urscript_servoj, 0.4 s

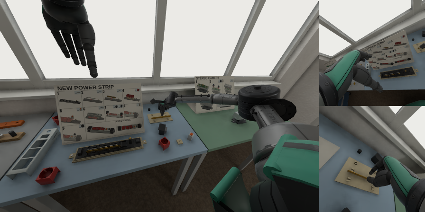R joints 107 66 -121 87 52 -42 70, 609 -443 50, 8 -3 -100, 90 -42 9, 0, tips 15 36 125, 16 58 126, 7 44 74, -10 40 66, -21 39 59. L joints 113 3 -60 82 61 -112 66, 492 -73 425, 0 0 -100, -100 0 0, 96, tips 15 12 123, 21 -106 124, 4 -106 125, -13 -107 122, -28 -104 102. Torso joints 220. Base. Camera 144 -53 510, 66 -51 -55, -57 -82 9
servoj([1.8648, 1.1526, -2.1087, 1.5163, 0.9049, -0.7364, 1.2267]) # right
rq_move(255) # right
set_thumb([0.015, 0.036, 0.125]) # right
set_index([0.016, 0.058, 0.126]) # right
set_middle([0.007, 0.044, 0.074]) # right
set_ring([-0.010, 0.040, 0.066]) # right
set_little([-0.021, 0.039, 0.059]) # right
servoj([1.9650, 0.0603, -1.0436, 1.4240, 1.0604, -1.9611, 1.1514]) # left
rq_move(0) # left
set_thumb([0.015, 0.012, 0.123]) # left
set_index([0.021, -0.106, 0.124]) # left
set_middle([0.004, -0.106, 0.125]) # left
set_ring([-0.013, -0.107, 0.122]) # left
set_little([-0.028, -0.104, 0.102]) # left
set_torso([0.220])
set_base([0.000, 0.000, 0.0000])

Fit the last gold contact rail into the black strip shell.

servoj([1.8249, 1.1412, -2.1077, 1.4944, 0.8796, -0.6945, 1.2541]) # right
set_index([0.016, 0.059, 0.126]) # right
set_middle([0.006, 0.044, 0.074]) # right
set_ring([-0.010, 0.041, 0.065]) # right
servoj([1.9651, 0.0597, -1.0438, 1.4231, 1.0602, -1.9608, 1.1511]) # left
set_base([0.000, 0.000, 0.0002])
